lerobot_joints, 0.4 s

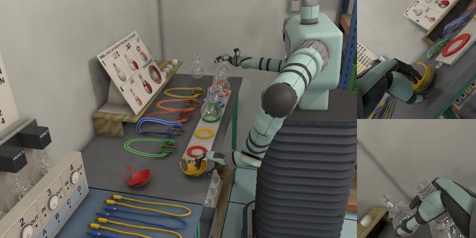R joints -12 33 24 93 -13 -16 146, 416 -622 923, 99 7 -14, 6 -100 -4, 27, tips 13 -9 104, 17 31 95, 5 29 82. L joints 56 83 -118 115 101 64 -50, 388 353 829, 48 -11 -87, -85 19 -50, 28, tips 12 -19 105, 20 -59 106, 5 -59 105. Torso joints 285. Base. Camera 270 1400 1596, 17 -87 -47, -98 -17 -5
{"right_j1.pos": -12.4, "right_j2.pos": 33.1, "right_j3.pos": 24.3, "right_j4.pos": 93.2, "right_j5.pos": -13.0, "right_j6.pos": -16.4, "right_j7.pos": 145.8, "right_grip.pos": 33, "right_thumb_x.pos": 13.0, "right_thumb_y.pos": -9.4, "right_thumb_z.pos": 103.6, "right_index_x.pos": 16.8, "right_index_y.pos": 31.2, "right_index_z.pos": 95.3, "right_middle_x.pos": 4.8, "right_middle_y.pos": 28.9, "right_middle_z.pos": 82.2, "left_j1.pos": 56.4, "left_j2.pos": 83.2, "left_j3.pos": -118.2, "left_j4.pos": 115.1, "left_j5.pos": 100.9, "left_j6.pos": 64.1, "left_j7.pos": -49.6, "left_grip.pos": 34, "left_thumb_x.pos": 12.4, "left_thumb_y.pos": -19.1, "left_thumb_z.pos": 104.6, "left_index_x.pos": 19.5, "left_index_y.pos": -59.3, "left_index_z.pos": 105.7, "left_middle_x.pos": 5.0, "left_middle_y.pos": -59.3, "left_middle_z.pos": 105.0, "t1.pos": 285.5, "forward.pos": 0.0, "left.pos": 0.0, "turn_left.pos": 0.0}

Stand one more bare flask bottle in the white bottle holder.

{"right_j1.pos": -12.4, "right_j2.pos": 33.1, "right_j3.pos": 24.3, "right_j4.pos": 93.2, "right_j5.pos": -13.0, "right_j6.pos": -16.4, "right_j7.pos": 145.8, "right_grip.pos": 27, "right_thumb_x.pos": 12.9, "right_thumb_y.pos": -9.3, "right_thumb_z.pos": 104.0, "right_index_x.pos": 15.8, "right_index_y.pos": 26.4, "right_index_z.pos": 86.9, "right_middle_x.pos": 4.8, "right_middle_y.pos": 24.5, "right_middle_z.pos": 65.7, "left_j1.pos": 56.4, "left_j2.pos": 83.2, "left_j3.pos": -118.2, "left_j4.pos": 115.1, "left_j5.pos": 100.9, "left_j6.pos": 64.1, "left_j7.pos": -49.6, "left_grip.pos": 14, "left_thumb_x.pos": 12.5, "left_thumb_y.pos": -27.7, "left_thumb_z.pos": 104.7, "left_index_x.pos": 19.6, "left_index_y.pos": -48.5, "left_index_z.pos": 105.8, "left_middle_x.pos": 4.9, "left_middle_y.pos": -51.6, "left_middle_z.pos": 105.1, "t1.pos": 285.5, "forward.pos": 0.0, "left.pos": 0.0, "turn_left.pos": 0.0}
